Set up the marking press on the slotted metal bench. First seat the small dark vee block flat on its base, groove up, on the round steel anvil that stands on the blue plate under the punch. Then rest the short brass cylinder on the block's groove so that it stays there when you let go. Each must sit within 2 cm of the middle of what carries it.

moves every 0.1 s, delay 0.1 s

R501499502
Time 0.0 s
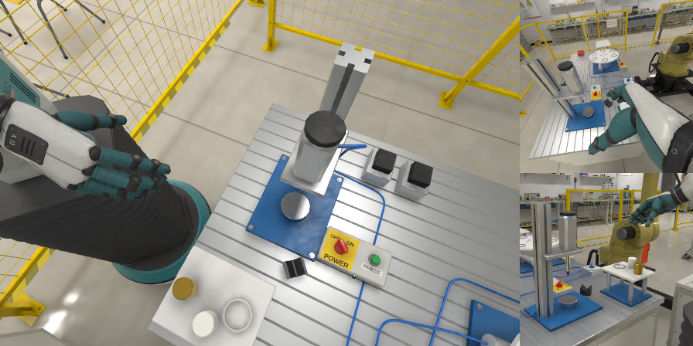C564 R458578302550574544565500424096t515488623i521606624m504606625r487607622l472604602e367523243

hold
Ri501500500r500489501l500498501
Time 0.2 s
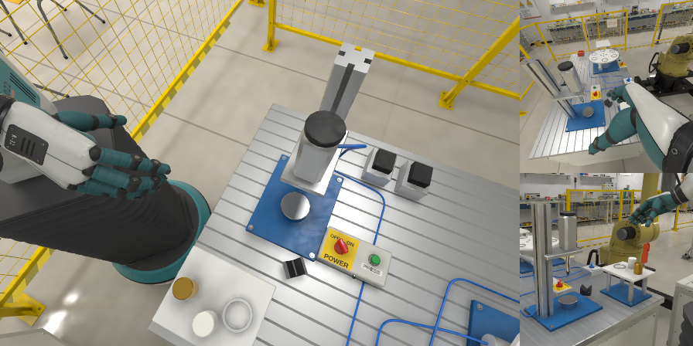C564 R458578302550574544565500424096t515488623i521606624m504606625r487607622l472604602e368523243

Ri502500500m501500500r500458494l502476507
R500499503i502500500m502500500r502437467l506446496
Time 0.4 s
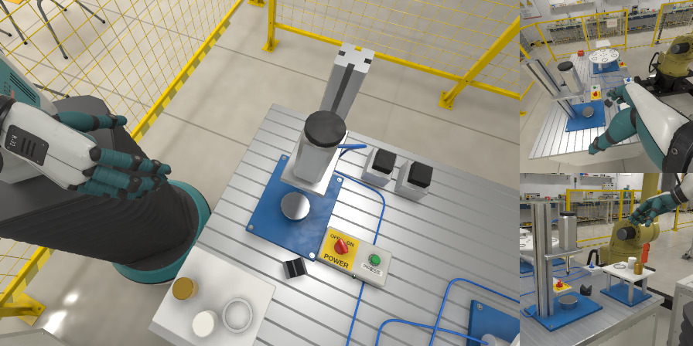C564 R458578302550574544565500424096t515488623i522605624m504606625r487589622l472597606e367523243

Rr503450448l507440468
Rl505463455
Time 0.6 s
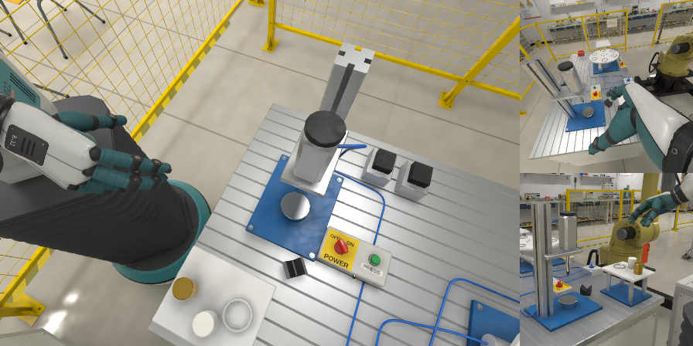C564 R458578302550574544565500424096t515488623i523605624m506606625r489542590l477549597e367523243

Rl501489465
Rl500500486
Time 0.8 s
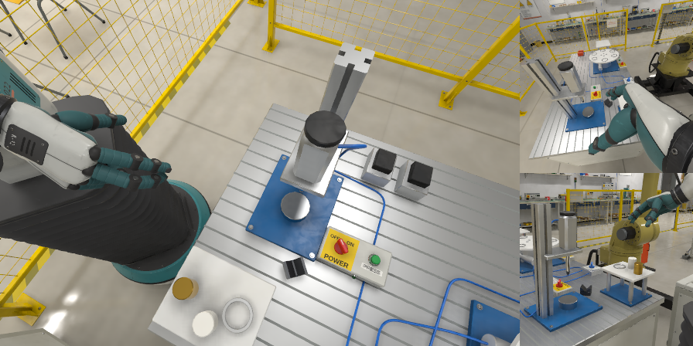C564 R457578302550574544565500424096t515488623i523606624m506606625r490539571l479538566e367523243

Rr500501495l500501494
R501501503e503505496
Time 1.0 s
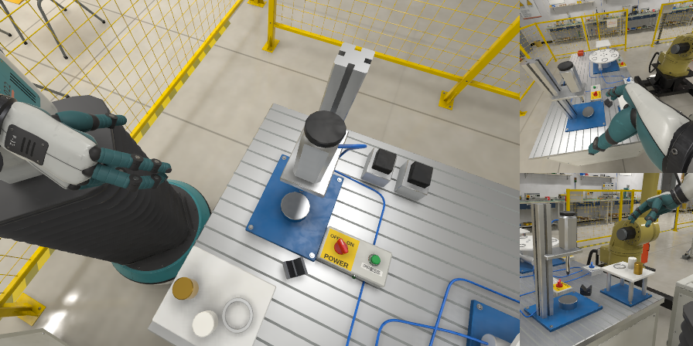C564 R458578302550574544565500424096t515488623i523606624m506606625r490539569l478538562e367523243

R501509503r500500498e505513496
R502518503499500501500r500500499e507523495
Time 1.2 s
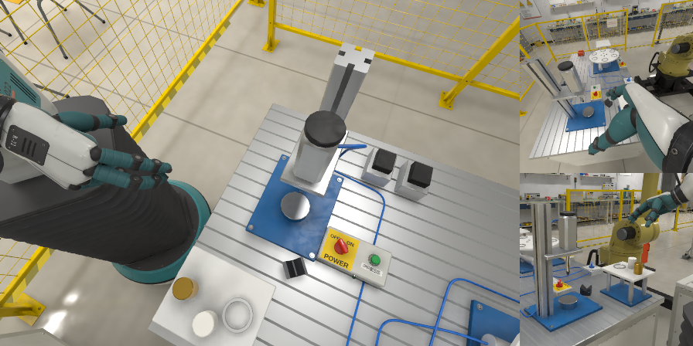C564 R458579302550574544565500424096t515488623i523606624m506606625r490540567l479539560e368524243

R504525503e510528495
R506530504499500502500e513526497
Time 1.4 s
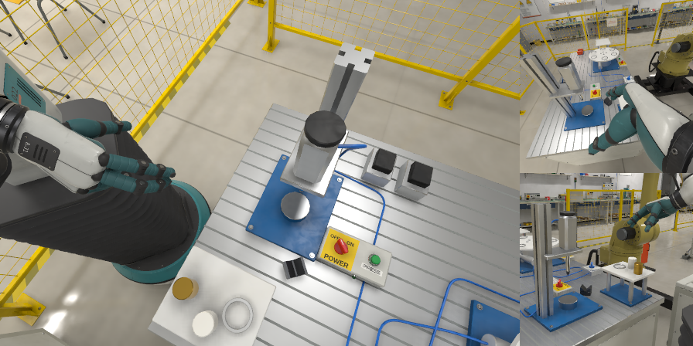C564 R458585302550575544566501424096t515488623i523606624m506606625r490540566l479539560e369529243

R506530504499500502500e513523499
R505524504499500502500e510524499
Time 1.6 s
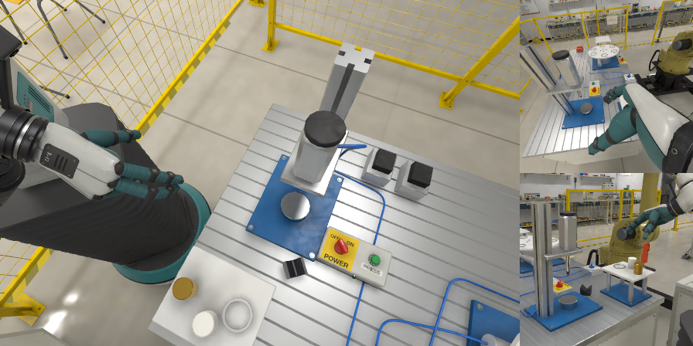C564 R459592303548576543566501425096t515488623i523606624m506606625r490540566l479539560e371533243

R503513504e505524497
hold
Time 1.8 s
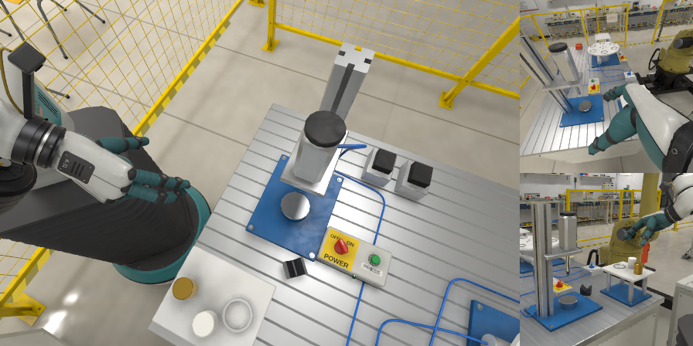C564 R460595303548577543566502425096t515488623i523606624m506606625r490540566l479539560e372537244

R500498502
hold
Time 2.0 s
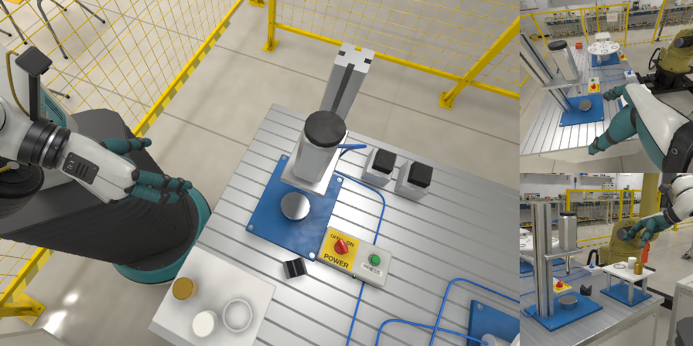C564 R460595303548577543566502424096t515488623i523606624m506606625r490540566l479539560e371539244

hold
hold
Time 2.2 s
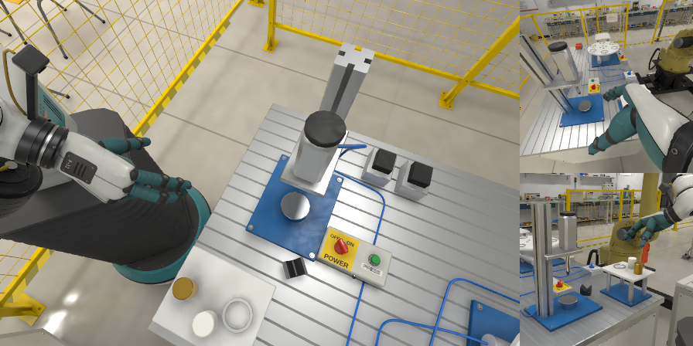C564 R460595303548577543565502424096t515488623i523606624m506606625r490540566l479539560e372538244

R515502499495497501500t500506501i500491501m500493500
R531503496489493501500t500512501i500486501m500488500
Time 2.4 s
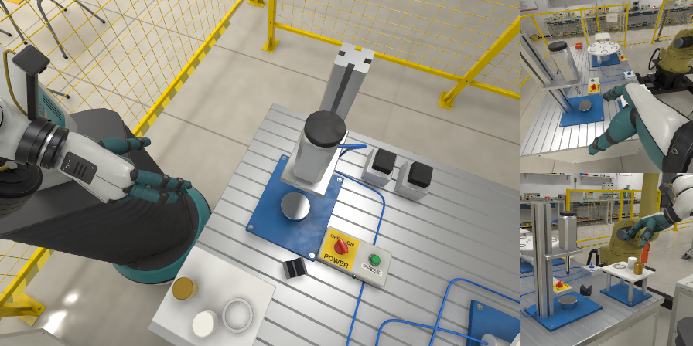C564 R462595303547578542567500425096t515489623i523603625m506604625r490540566l479539560e374538243

R547502492485489499500t500508501i501494500m500488500
R554500489483487497500t500506500i501496500m500495500
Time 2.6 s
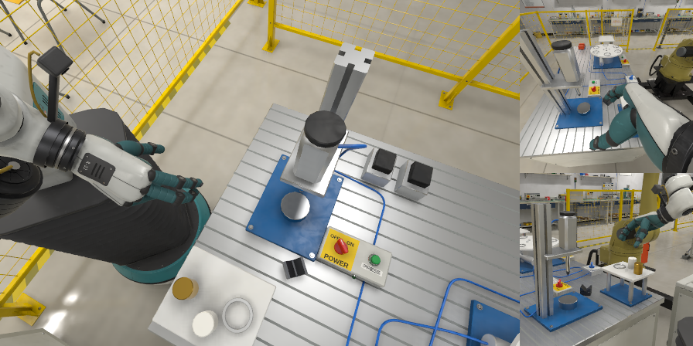C564 R471596301544582537572493431082t515498624i523594625m506595625r490540566l479539560e383538242

R558499486482486496500t500504500i500498500
R558500485481486495500t500514501i499492501m500495500r500500498l500500498
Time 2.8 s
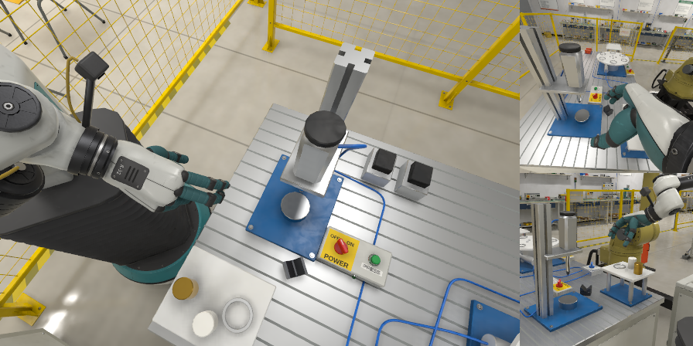C564 R482596297542585531578483440079t515500624i524593625m506594625r490540566l479539560e393541238

R557502484482486494500t500506501i500497500m500497500r500500499l501500500
R557505484483486494500t500499500i500501500m500499500r500500501
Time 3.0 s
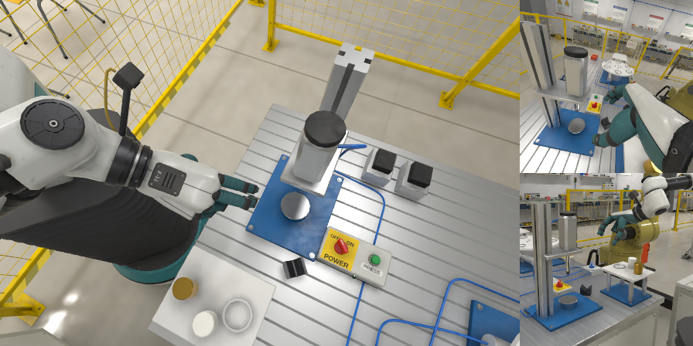C564 R494597294542587525583474451067t515507625i523589626m506591625r490540565l479539559e401544236

R556508484485486493500r500500501l500500501
R556512484486486493500
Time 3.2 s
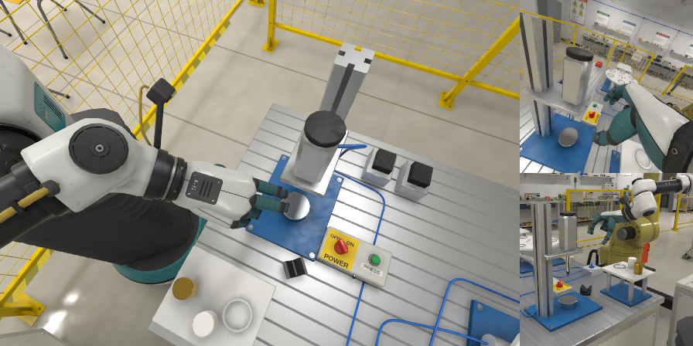C564 R506599290543588520586466463073t515504625i524591626m506592625r490540566l479539560e408549235

R555517484488486492500
R553521485491485492500
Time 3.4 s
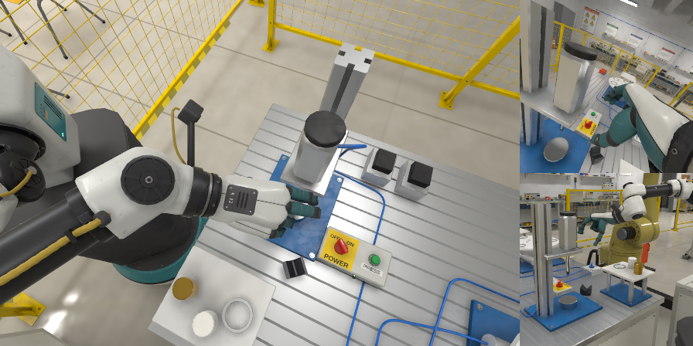C564 R517603286545588516588459475075t515502625i523592626m506592625r490540566l479539560e415552234

R550528487495484492500
R544532489499484493500
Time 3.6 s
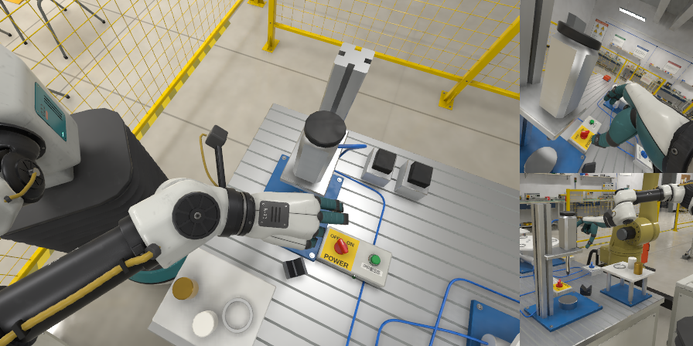C564 R528609283548586518588454487075t515502625i523592626m506592625r490540566l478539560e421557234

R531528492502488495500
R518520495503491496500
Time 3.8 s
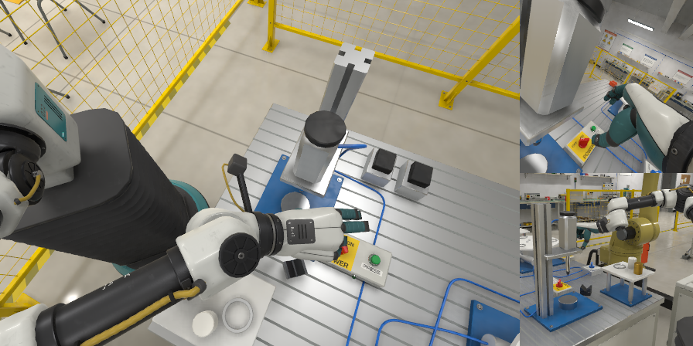C564 R536616281548584523587452495075t515502625i523592626m506592625r490540566l478539560e426560234

R510514497504493497500
R509513496504494498500
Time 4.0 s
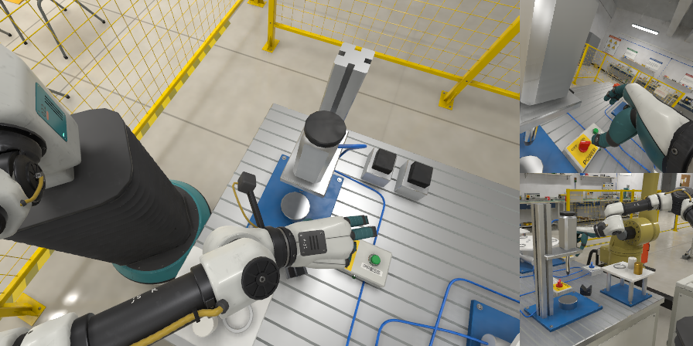C564 R538619281549583528587450498075t515502625i523592626m506592625r490540566l478539560e428563234

R511515495504494498500e514502508
R512524493506491500500
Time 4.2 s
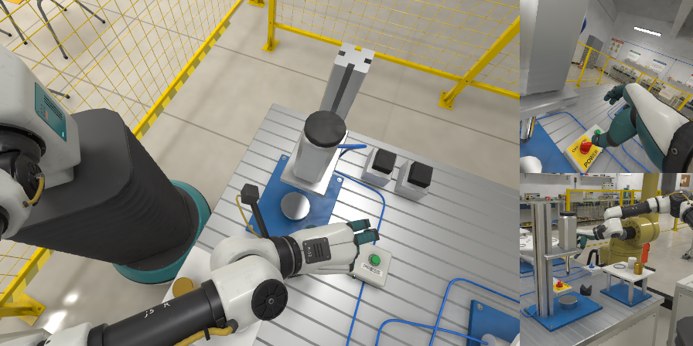C564 R541622279549581532586449500075t515502625i523592626m506592625r490540566l478539560e430564235

R510534490508487503500
R506538483510485506500
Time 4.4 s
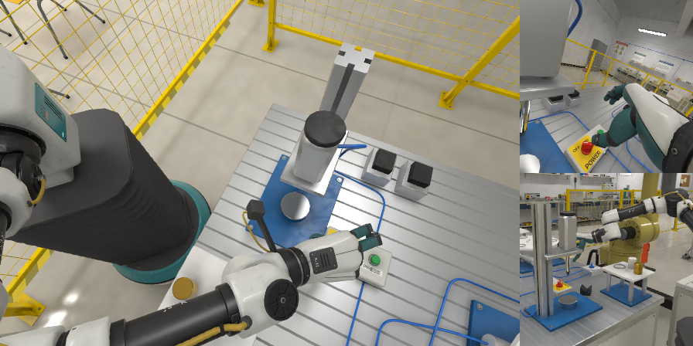C564 R543629278544580541587450505075t515502625i523592626m506592625r490540566l478539560e435565238

R499538479510484508500
R491535477509484512500
